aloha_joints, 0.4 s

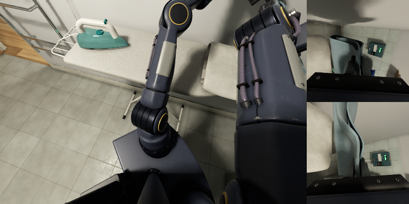R joints -90 46 -49 76 -39 57 2, 482 125 1140, 86 -17 -47, 38 -38 84, 13. L joints 31 43 52 34 -9 76 36, 674 319 1141, 58 -62 -53, 38 -38 85, 13. Torso joints 408. Camera 1 58 1404, 20 39 -90, 89 -46 0
[0.548, 0.742, 0.913, 0.590, -0.164, 1.325, 0.625, 0.12, -1.570, 0.808, -0.849, 1.319, -0.680, 1.001, 0.041, 0.12, 0.408]

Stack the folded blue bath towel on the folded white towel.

[0.587, 0.735, 0.922, 0.646, -0.149, 1.292, 0.608, 0.09, -1.551, 0.798, -0.790, 1.341, -0.739, 1.010, 0.100, 0.10, 0.409]
